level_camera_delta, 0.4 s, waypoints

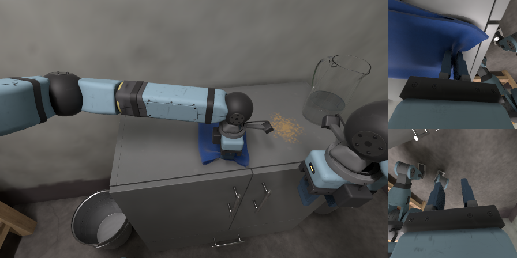R 233 349 160, 0 100 0, 100 0 -5, 36. L 101 472 346, 1 100 0, -4 0 -100, 10. Camera 1291, 0 73 68, 100 0 0

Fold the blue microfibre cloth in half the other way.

R500500500500500500500 L500477509500500500498
